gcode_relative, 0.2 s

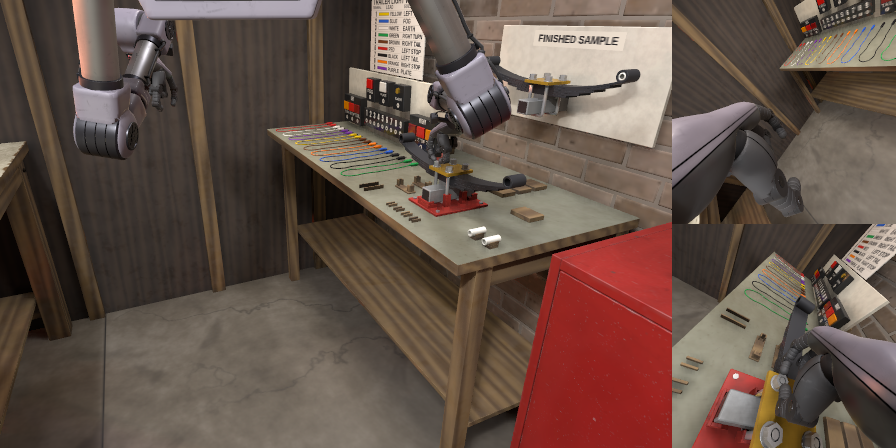R 467 -438 977, 0 0 -100, 98 19 0, 4, tips 12 32 108, 22 58 110, 5 44 64, -12 42 56, -28 40 51. L 441 300 1144, 0 0 -100, -100 1 0, 38, tips 15 -10 115, 24 -82 117, 5 -43 74, -11 -40 66, -27 -38 59. Base. Camera -771 -140 1353, 91 -1 -41, -1 -100 -1

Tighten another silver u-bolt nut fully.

T1 G91 G1 X-0.1 Y-0.3 Z0.0 A0.3 B0.3 C-7.1 S0.0
T1 M100 (thumb) 1.1 0.2 -0.8
T1 M100 (index) -1.0 -0.2 -1.3
T1 M100 (middle) 0.0 1.0 -0.9
T1 M100 (ring) -0.2 1.7 -0.4
T2 G91 G1 X0.0 Y0.0 Z0.0 A0.0 B0.0 C0.0 S37.6
